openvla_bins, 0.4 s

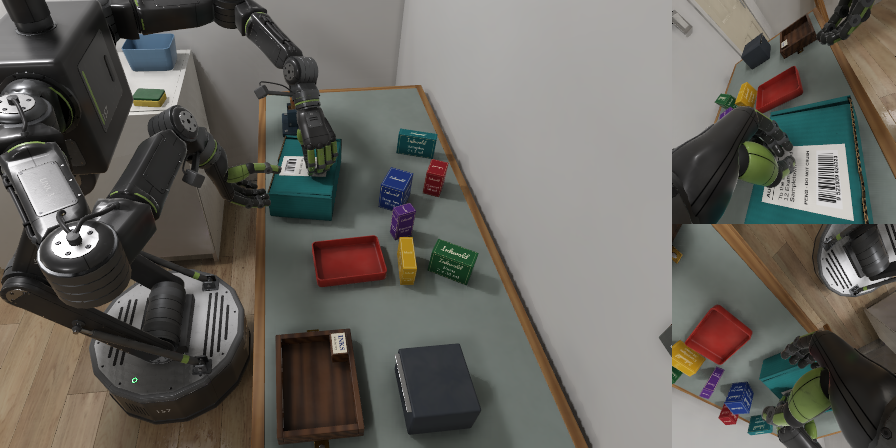R -136 -78 928, 89 2 45, -35 66 66, 71, tips 15 4 124, 21 90 126, 4 90 125, -12 91 122, -28 92 108. L -62 -138 1108, -3 75 66, -38 -62 68, 6, tips 16 -39 123, 21 -60 125, 4 -60 124, -12 -63 122, -28 -65 109. Base. Camera 789, 1 -69 -72

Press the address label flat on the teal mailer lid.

143 158 85 129 122 120 255 128 116 127 128 139 127 128 140 127 128 139 128 128 138 124 131 107 129 128 128 128 50 128 129 128 128 128 128 128 128 128 128 128 128 128 128 128 128 128 128
